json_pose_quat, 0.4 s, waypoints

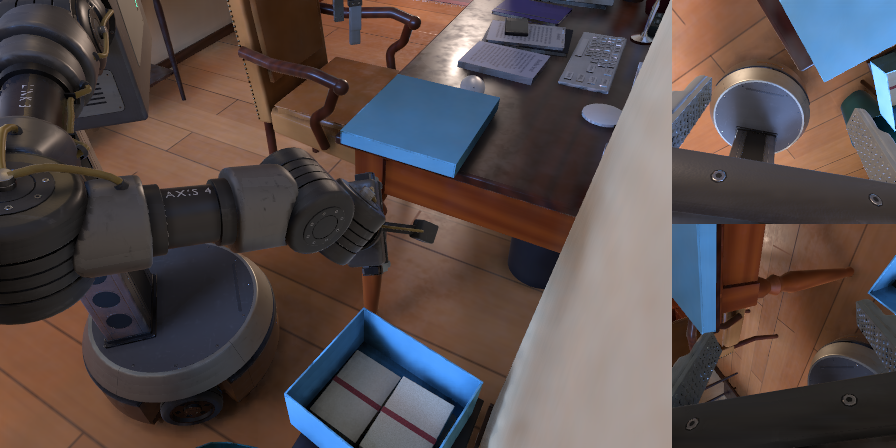R 455 -450 851, 42 59 -69, -11 -72 -68, 110. L 527 -13 981, 0 0 -100, 0 -100 0, 110. Camera 275 -944 1360, 16 70 -69, 97 -25 -3
{"right": {"position": [0.455, -0.450, 0.851], "rotation": [0.350, -0.910, 0.130, -0.181], "gripper": 0.110}, "left": {"position": [0.527, -0.013, 0.981], "rotation": [0.000, -1.000, 0.000, 0.000], "gripper": 0.110}}

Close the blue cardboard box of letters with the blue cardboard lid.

{"right": {"position": [0.519, -0.337, 0.788], "rotation": [0.537, -0.774, 0.218, -0.257]}}
